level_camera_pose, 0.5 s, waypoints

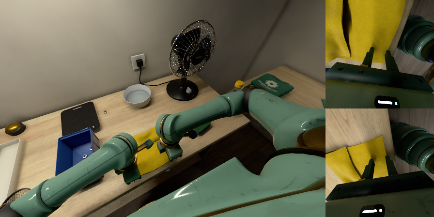R 25 531 199, 1 100 0, 42 0 -91, 32. L -113 533 129, 0 100 0, 42 0 -91, 32. Base. Head -25 50. Camera 556, 0 77 64, 100 0 0
R506633300501600500542500409032 L472633282500600500542500409032 B500500500 E500500

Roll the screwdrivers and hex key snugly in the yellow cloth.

R506635300500600500542500409032 L472635282500600499542499409032
